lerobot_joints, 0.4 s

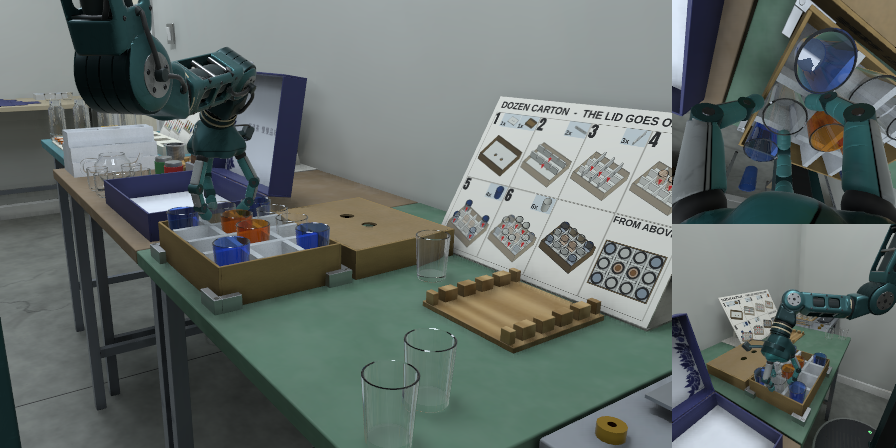R joints -26 6 89 32 -70 125, 397 219 83, 0 1 -100, -23 -97 -1, 55, tips 0 -35 152, 32 18 152, -31 18 152. Torso joints 826. Base. Camera -221 -672 363, 69 67 -28, 70 -71 0
{"j1.pos": -26.1, "j2.pos": 6.3, "j3.pos": 88.7, "j4.pos": 32.3, "j5.pos": -70.2, "j6.pos": 125.0, "grip.pos": 37, "thumb_x.pos": 0.0, "thumb_y.pos": -35.4, "thumb_z.pos": 152.2, "index_x.pos": 31.5, "index_y.pos": 18.2, "index_z.pos": 151.6, "middle_x.pos": -30.5, "middle_y.pos": 17.6, "middle_z.pos": 152.0, "t1.pos": 826.3, "forward.pos": 0.0, "left.pos": 0.0, "turn_left.pos": 0.0}

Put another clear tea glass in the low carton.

{"j1.pos": -26.2, "j2.pos": 6.3, "j3.pos": 90.0, "j4.pos": 32.1, "j5.pos": -71.2, "j6.pos": 125.7, "grip.pos": 38, "thumb_x.pos": 0.0, "thumb_y.pos": -35.4, "thumb_z.pos": 152.1, "index_x.pos": 31.4, "index_y.pos": 18.1, "index_z.pos": 152.6, "middle_x.pos": -31.6, "middle_y.pos": 18.1, "middle_z.pos": 152.1, "t1.pos": 826.3, "forward.pos": -0.1, "left.pos": 0.0, "turn_left.pos": 0.0}
